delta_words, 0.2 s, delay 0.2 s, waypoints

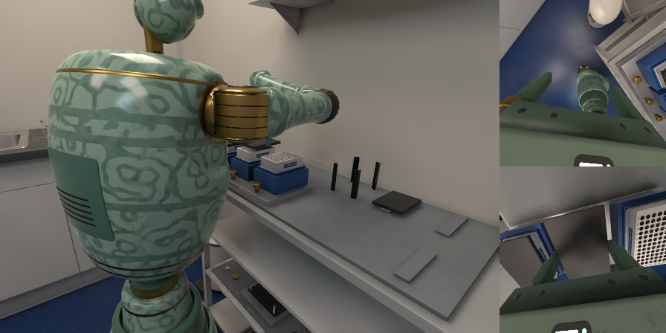R 41 240 991, 0 100 0, 60 0 -80, 89. L -349 181 1099, 0 100 1, 96 0 -26, 110. Base. Camera 400, 0 33 94, 100 -1 0

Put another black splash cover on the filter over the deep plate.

R left 13 down 6 near 10 tipaway 0 close 13 L right 0 B500500500
